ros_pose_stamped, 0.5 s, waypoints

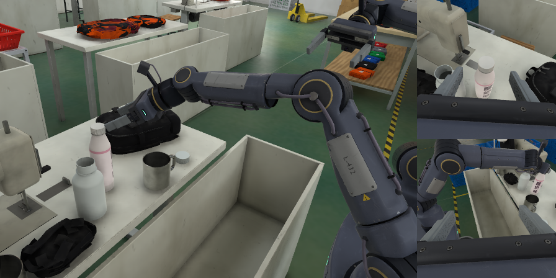R 348 -163 438, 21 86 -46, 97 -24 1, 110. L 772 177 243, 76 37 -53, 43 -90 -1, 80. Camera 205 695 647, 41 -75 -52, -84 -53 9
right_pose: {position: {x: 0.3478, y: -0.1632, z: 0.4384}, orientation: {x: -0.671, y: -0.530, z: -0.409, w: 0.319}}
right_gripper: {position: 0.1100}
left_pose: {position: {x: 0.7718, y: 0.1773, z: 0.2425}, orientation: {x: -0.853, y: -0.193, z: -0.472, w: 0.111}}
left_gripper: {position: 0.0800}

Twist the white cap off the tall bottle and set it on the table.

right_pose: {position: {x: 0.3478, y: -0.1632, z: 0.4384}, orientation: {x: -0.671, y: -0.530, z: -0.410, w: 0.318}}
left_pose: {position: {x: 0.7651, y: 0.1863, z: 0.1884}, orientation: {x: -0.852, y: -0.198, z: -0.466, w: 0.131}}
